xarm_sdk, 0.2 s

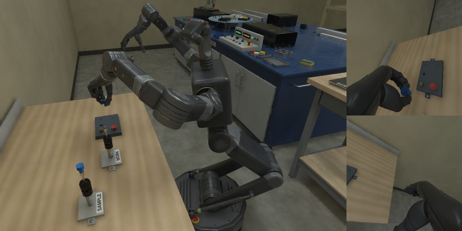R 451 -222 1154, 0 0 -100, 100 0 0, 96, tips 15 -12 123, 21 106 124, 4 106 125, -13 107 122, -28 104 102. L 487 229 1069, 1 -1 -100, -89 46 -1, 14, tips 15 -32 125, 24 -60 125, 7 -61 125, -10 -42 57, -22 -42 51. Camera 147 1084 1525, 6 -85 -52, -100 -6 -1
right.set_servo_cartesian([450.6, -222.0, 1153.6, -179.8, 0.0, 90.0])
right.set_gripper_position(850)
right.move_thumb(14.9, -12.0, 123.1)
right.move_index(21.1, 105.7, 124.2)
right.move_middle(3.9, 106.2, 125.3)
right.move_ring(-12.5, 106.7, 121.6)
right.move_little(-28.2, 104.4, 102.2)
left.set_servo_cartesian([487.4, 228.7, 1069.0, -179.4, -0.3, -117.5])
left.set_gripper_position(122)
left.move_thumb(15.3, -31.8, 124.5)
left.move_index(24.1, -60.4, 125.5)
left.move_middle(6.7, -60.8, 125.2)
left.move_ring(-10.3, -41.7, 56.5)
left.move_little(-21.9, -41.8, 51.1)

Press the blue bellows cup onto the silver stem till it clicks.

right.set_servo_cartesian([450.5, -221.8, 1153.4, -179.9, 0.1, 90.0])
left.set_servo_cartesian([473.0, 284.6, 1068.8, -179.8, -0.1, -117.5])
left.set_gripper_position(0)
left.move_thumb(16.3, -43.7, 121.4)
left.move_index(22.8, -53.9, 123.5)
left.move_middle(6.4, -55.2, 123.1)
left.move_ring(-10.3, -43.7, 55.5)
left.move_little(-21.4, -41.2, 50.8)
